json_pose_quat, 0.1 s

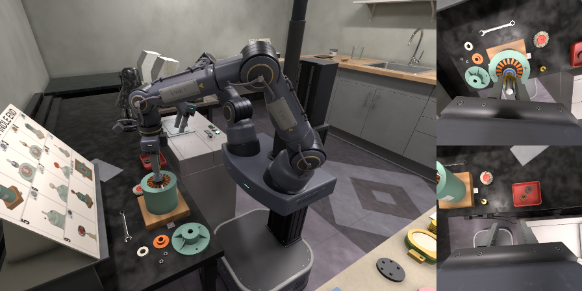R 335 -241 953, 38 0 -93, 0 -100 0, 48. L 499 -1 951, 0 0 -100, -35 -94 0, 25. Base. Camera 609 622 1366, -41 -77 -49, -88 48 0
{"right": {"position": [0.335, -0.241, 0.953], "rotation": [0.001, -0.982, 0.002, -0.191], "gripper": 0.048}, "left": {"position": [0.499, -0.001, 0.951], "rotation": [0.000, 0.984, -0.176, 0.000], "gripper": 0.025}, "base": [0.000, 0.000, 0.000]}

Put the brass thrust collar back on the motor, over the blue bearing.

{"left": {"position": [0.499, -0.001, 0.931], "rotation": [0.001, 0.984, -0.177, 0.000], "gripper": 0.000}}
